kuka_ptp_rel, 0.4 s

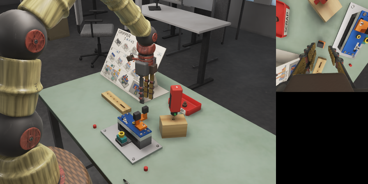R joints -11 18 31 85 0 46 89, 612 118 128, -1 -1 -100, -98 -22 1, 42. Torso joints 255. Camera -100 -562 735, 60 61 -51, 71 -70 0

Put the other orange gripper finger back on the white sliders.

PTP_REL {A1 -0.35, A2 2.35, A3 0.71, A4 -1.25, A5 -0.54, A6 -1.76, A7 18.36}
